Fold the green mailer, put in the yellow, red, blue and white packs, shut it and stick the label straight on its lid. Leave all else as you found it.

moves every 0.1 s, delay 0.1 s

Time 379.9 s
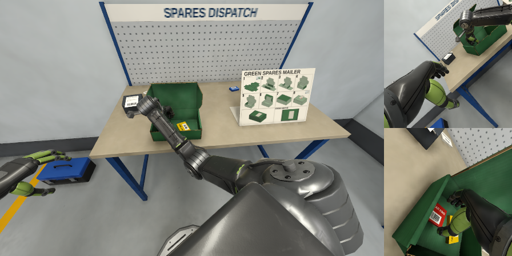C545 R466616381529596504494498600075t515502624i521591625m504592625r487592622l473590609e506606312 L396596296508590542484543411080t515501624i521406625m504406626r487405622l473404607e380577181 E465545

R508457490508497505500
R515469487508493508500m500502500
R525479484507491511500
R533485481506491513500e530524490
R542492479505491513500e537526488
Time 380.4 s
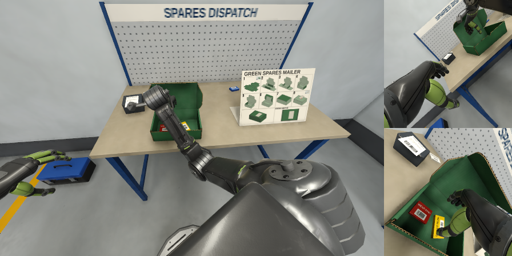C545 R473600375514597519485483597080t515499624i521594625m504594625r487595622l472596607e511610311 L396596296508590542484543411080t515501624i521406625m504406626r487405622l473404607e381577181 E465545

R549498478503492511500e550524491
R552504481501495508500e561518496
R553508485499498506500e556514492
R553510491498500504500e543512486
R553509496497501502500e536509485
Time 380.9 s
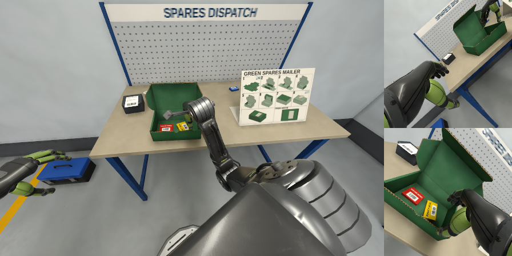C545 R498601365495597523479476595080t515499624i521594625m504594625r487595622l472596607e537622306 L395596296508590542484543411080t515501624i521406625m504406626r487405622l473404607e380577181 E465545

R553505503497502500500
R553502510498503500500
R550497518498504500500
R547492525499503500500
R542485530500502501500
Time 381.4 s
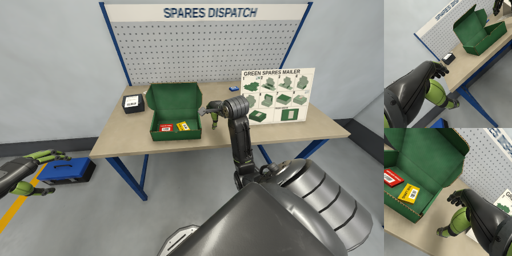C545 R526602371495598520484480596080t515499624i521594625m504594625r487595622l472596607e554623302 L395596296508590542484543411080t515501624i521406625m504406626r487405622l473404607e380578181 E465545

R536480533501502502500
R531476536502501502500
R527473538503500502500
R523470538504499503500
R519471535504499503500
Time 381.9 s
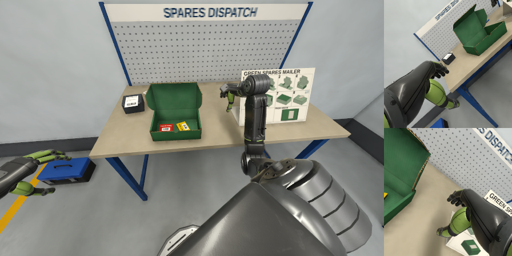C545 R544590390491597522485477596080t515499624i521594625m504594625r487595622l472596607e561613315 L395596296508590542484543411080t515501624i521406625m504406626r487405622l473404607e380578181 E465545

R511482521503499502500
R504493507
hold
R499499498
hold
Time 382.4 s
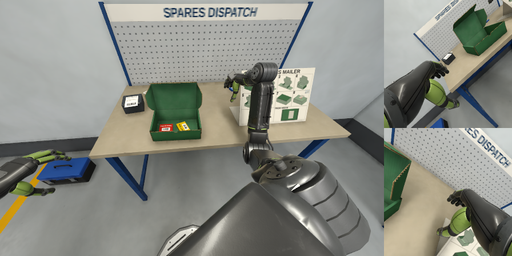C545 R548584398488596525485473595080t515499624i521594625m504594625r487595622l472596607e563606322 L395596296508590542484543411080t515501624i521406625m504406626r487405622l473404607e380577181 E465545

hold
R499499499
R498500498
hold
hold
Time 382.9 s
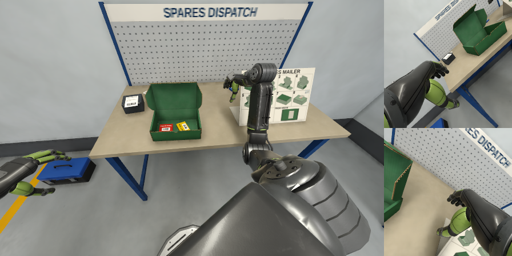C545 R547585398488596525485473595080t515499624i521594625m504594625r487595622l472596607e562606321 L395596296508590542484543411080t515501624i521406625m504406626r487405622l473404607e380577181 E465545

hold
B501498502
B506490510
R501499500 B513479520
B520469529
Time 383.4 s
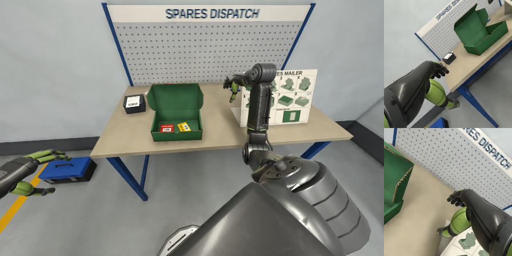C545 R547583399488596526485472595080t515499624i521594625m504594625r487595622l472596607e563607324 L395596297508590542485543411080t515501624i521406625m504406626r487405622l473404607e381578183 E465545

B526461537
B531454544
B534450548
B535448551
B535449551
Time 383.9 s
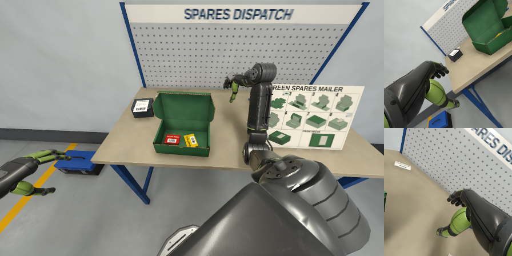C545 R547584398488596525485473595080t515499624i521594625m504594625r487595622l472596607e562606321 L395595296508590542484543411080t515501624i521406625m504406626r487405622l473404607e379578181 E465545

B533452547
B530456542
B524464536
B518472528
B512481518
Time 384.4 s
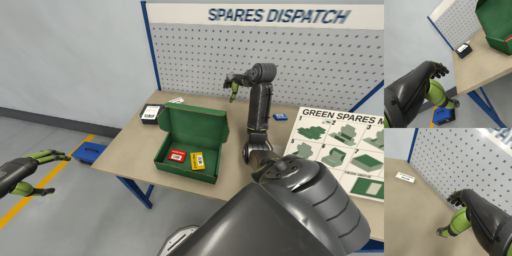C545 R546585397488596525485474595080t515499624i521594625m504594625r487595622l472596607e562606317 L395596295508591542484542411080t515501624i521406625m504406626r487405622l473404607e378577179 E465545

B505492507
hold
hold
hold
hold
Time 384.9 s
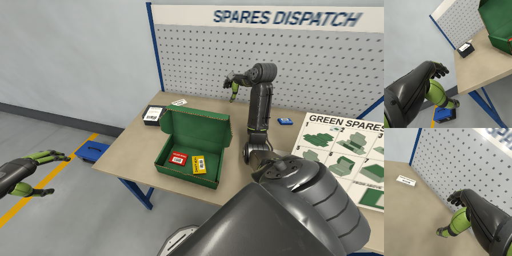C545 R547584398488596526485473595080t515499624i521594625m504594625r487595622l472596607e562606322 L395595296508590542484543411080t515501624i521406625m504406626r487405622l473404607e380577181 E465545

hold
hold
hold
hold
hold
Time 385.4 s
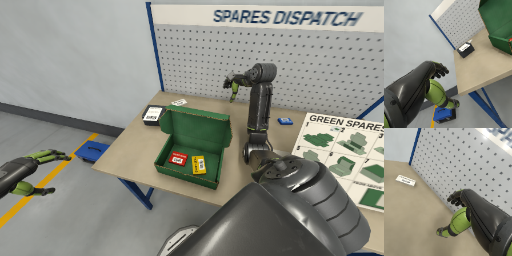C545 R547584398488596525485473595080t515499624i521594625m504594625r487595622l472596607e562606321 L395596296508590542484543411080t515501624i521406625m504406626r487405622l473404607e380578181 E465545

R517494512504506504500t500499500i500502500m500501500r500501500l500501500
R534489525507512508500t500498500i500503500m500503500r500503500l500502499
R542489526509514508500
R545491522510514506500t500497500i500502500m500503500r500503500l500503499
R547494518511515505500
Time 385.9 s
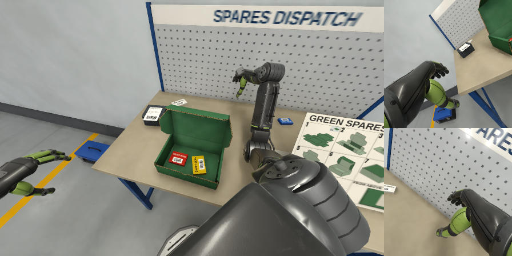C545 R563581409484591539506461592085t515497624i521597625m504597625r487598622l473597606e564605322 L395596296508590542484543411080t515501624i521406625m504406626r487405622l473404607e380577181 E465545

R548497515511516503500t500497500i500502500m500502500r500502500l500503499
R549500512510516501500
R550501509510516500500t500498500i500503500m500502500r500502500l500502499
R550504507509517499500m500502500
R549506505508517498500t500498500i500502500m500503500r500503500l499503498
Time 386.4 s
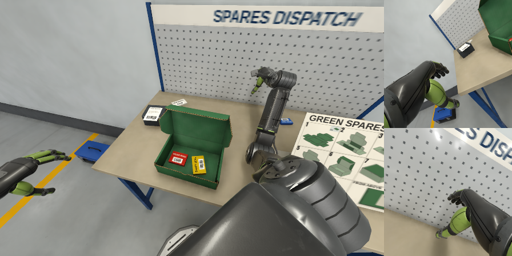C545 R588581416494582557530447579092t515493624i521600625m504599625r487600622l473599605e565607320 L395596296508590542484543411080t515501624i521406625m504406626r487405622l473404607e380578181 E465545

R549507502507518497500
R548509500505518497500t500498500i500502500m500503500r500503500l500502499
R547511498504518497500
R546511496503519496500t500498500i500502500m500502500r500502500l499504498
R543512494501519497500
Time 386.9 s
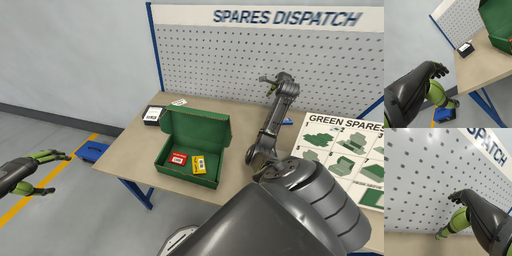C545 R618587417521576562552438558096t515490624i521604625m504603625r487604622l472602604e564608318 L395596296508590542484543411080t515501624i521406625m504406626r487405622l473404607e380578181 E465545

R541512493499519498500
R538513492498519499500
R535513491497519500500
R530513490496519501500
R527513489495518503500
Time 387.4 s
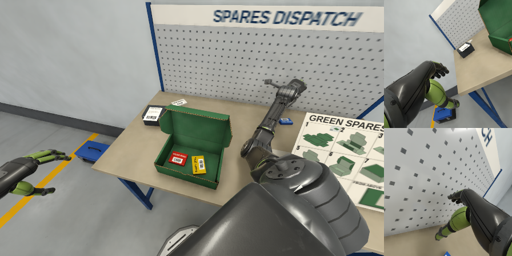C545 R637594413539577550568439542096t515490623i521604625m504604625r487605622l472603603e562605323 L395596296508590542484543411080t515501624i521406625m504406626r487405622l473404607e380578181 E465545

R523513488494517505500
R519512488493517506500
R515512488493516507500
R511511488493514509500
R507510487493513511500
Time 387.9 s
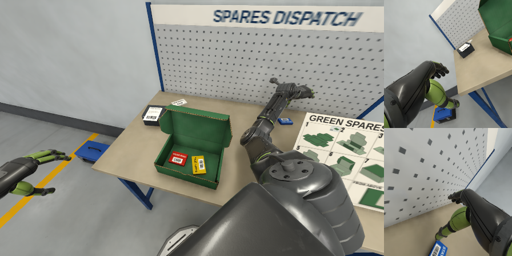C545 R648603406541588525586454523096t515490623i521604625m504604625r487605622l472603603e562594331 L395596296508590542484543411080t515501624i521406625m504406626r487405622l473404607e380578181 E465545

R504509487493513512500
R500509488494512513500
R497509488494510514500
R494508488494509515500
R492508488495509515500
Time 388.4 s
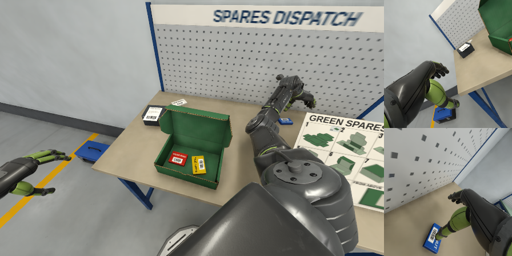C545 R647609400523597508597476509096t515490623i521604625m504604625r487605622l472603603e565586334 L395596296508590542484543411080t515501624i521406625m504406626r487405622l473404607e380578181 E465545

R490507489496508516500
R489506490496506516500
R493503493497503510500
R498499496499501503500
R499498498
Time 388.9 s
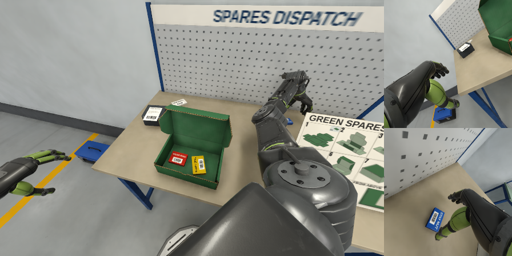C545 R642613395500600500600500499096t515490623i521604625m504604625r487605622l472603603e569576337 L395596296508590542484543411080t515501624i521406625m504406626r487405622l473404607e379577181 E465545

hold
R499502499
R499522499500499500500
R497541498500498500500
R497535498
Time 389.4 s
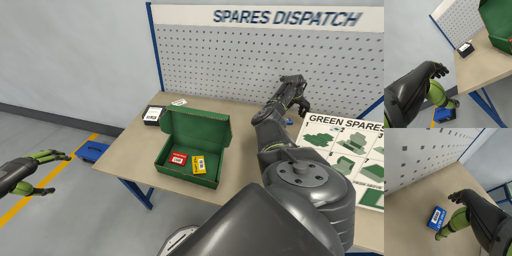C545 R642619395500600500600500500096t515490623i521604625m504604625r487605622l472603603e569578336 L395596296508590542484543411080t515501624i521406625m504406626r487405622l473404607e380578181 E465545

R499519499
R500510499
R500508498
R500505498
hold
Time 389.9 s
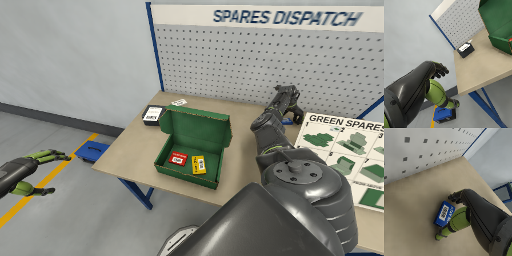C545 R641630395500600500600500501096t515490623i521604625m504604625r487605622l472603603e569584334 L395596296508590542484543411080t515501624i521406625m504406626r487405622l473404607e380577181 E465545

hold
Rm500501500
Rt500508501i500495501m500494500r500495500l500496502
Rt500514501i500488501m500488500r500489500l501491504
Ri500488500m500487500r500489500
R499499499i500490499m500487500r500489500l500494503
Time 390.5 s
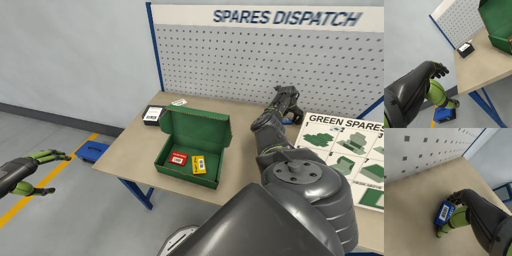C545 R641630395501600500600499501080t514500624i521593626m504596625r487595622l473595607e569584334 L395596296508590542484543411080t515501624i521406625m504406626r487405622l473404607e380578181 E465545

Rt501492500i500491499m500487500r500489500l500489503
Rt500509502i500501500m500501500r500495500l500495502
Rt501521498i500499501m500503501
Rt501524498m500504501
Rt501521497i500497500
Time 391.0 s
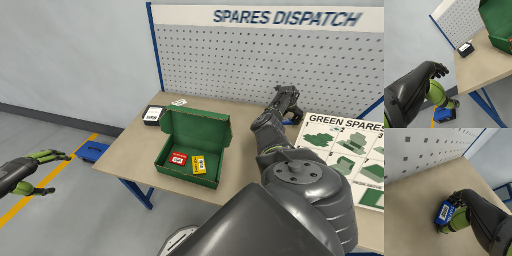C545 R641629395500600500600500501067t515510626i521591626m504592626r487589622l472589609e569584334 L395596296508590542484543411080t515501624i521406625m504406626r487405622l473404607e380578181 E465545

Rt501534498i500493500m500498499r501497500
R501499499t501549494i500491500
R501492499t501550494i499490501m500496500
R501484499t502548491i499486501m500492500
R501477499t503544490i499480502m500486500r501500500
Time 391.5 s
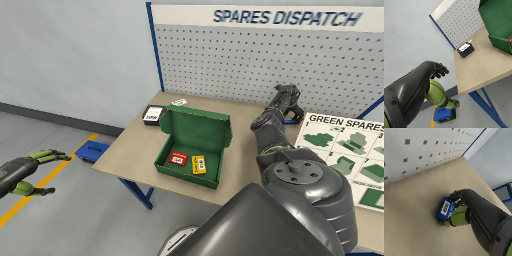C545 R641628395500600500600500501064t513521628i522600624m504601625r487588622l473589609e569583334 L395596296508590542484543411080t515501624i521406625m504406626r487405622l473404607e380578181 E465545

R499477498t504543489i499481502m500486500
R499485498t504544489
R499494499t504545488i499479502
R500498499t504540490i499481502m500486501r501501500
Rt503536492i499482502m500486501r501502500
